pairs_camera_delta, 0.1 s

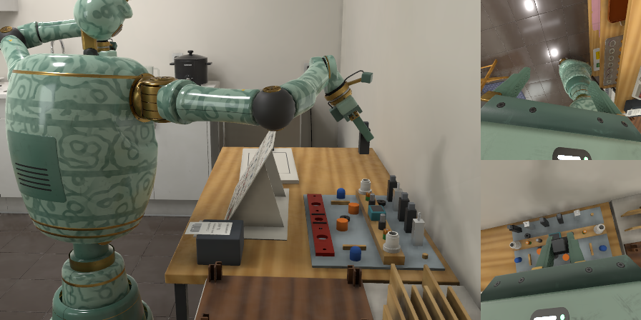R 338 -68 1324, 60 78 19, -7 28 -96, 24. L -487 -267 1774, 2 96 28, 86 13 -49, 110. Base. Camera 609, -2 -96 -28

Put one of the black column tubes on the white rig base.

R: position x=-28 y=-39 z=+26 rotation rx=-0.2 ry=-0.6 rz=+0.3 grip=-24 | L: position x=+0 y=+0 z=+0 | base forward=+0 left=+0 turn_left=+0.0
